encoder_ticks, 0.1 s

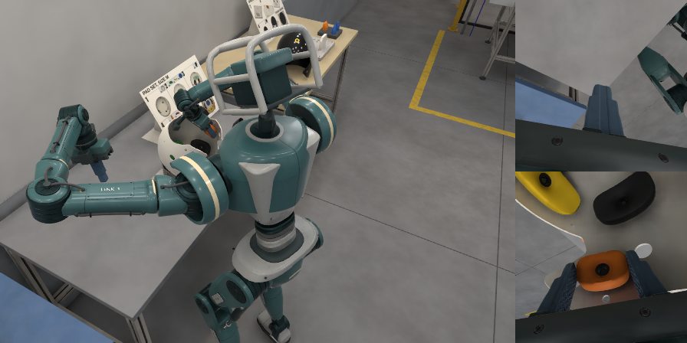R joints 103 14 -119 85 -87 92 -25, 490 -148 217, 2 -48 -88, 100 4 0, 61. L joints 110 65 -104 103 111 -102 -6, 390 323 320, -25 -6 -97, -68 -70 22, 0. Torso joints 424. Base. Camera -532 583 1151, 52 -52 -68, -68 -73 4
3218,2211,694,3020,1055,3093,1762,61,3299,2785,868,3220,3308,889,1977,0,424,0,0,2048

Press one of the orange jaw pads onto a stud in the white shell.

3220,2218,692,3025,1053,3092,1759,51,3299,2785,868,3221,3308,889,1978,0,424,0,0,2048
